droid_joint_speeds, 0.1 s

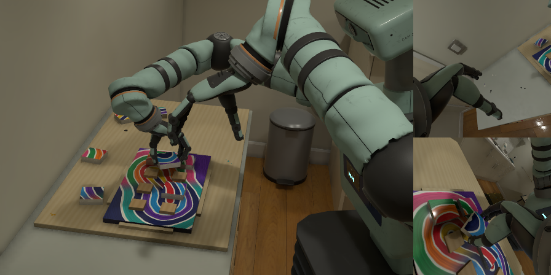R joints 98 63 -86 87 -120 147 -26, 471 -273 932, 0 -1 -100, -98 -22 0, 45, tips 13 10 105, 18 67 105, 3 68 105. L joints 131 69 -69 113 134 -116 113, 448 120 1196, 0 0 -100, -100 0 0, 81, tips 13 10 103, 18 -89 104, 3 -90 105. Torso joints 185. Base. Camera 571 834 1565, -15 -88 -46, -99 14 6

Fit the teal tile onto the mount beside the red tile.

[-0.42, -0.65, 0.92, -0.31, 0.28, -0.21, 1.75, 0.63, 0.009, 0.045, -0.011, -0.008, -0.029, 0.000, 0.000, 0.000, 0.000, 0.00, 0.00, 0.00, 0.01, 0.00, 0.00, 0.00, 0.00, 0.000, 0.000, 0.000, 0.000, 0.000, 0.000, 0.000, 0.000, 0.000, 0.000, 0.000, 0.000, 0.00]
